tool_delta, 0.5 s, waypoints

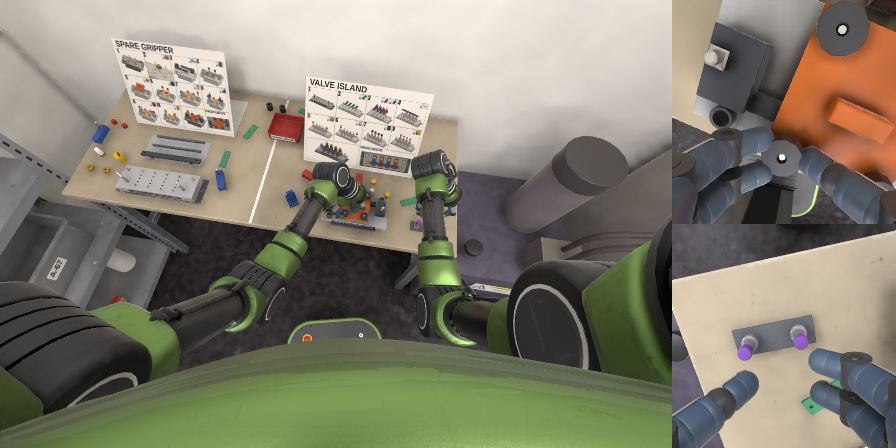R 299 836 394, 0 100 0, -96 0 28, 32, tips 0 -25 145, 12 24 147, -12 24 147. L 31 875 415, -12 99 -1, 98 12 13, 15, tips 0 17 144, 12 -15 146, -12 -14 145. Base. Head -4 67. Camera 965, 0 92 39, 100 0 0

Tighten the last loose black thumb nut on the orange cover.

R501500500i500500500m500500500 L497499500499515640486t500485494i500514495m500509496 B500500500
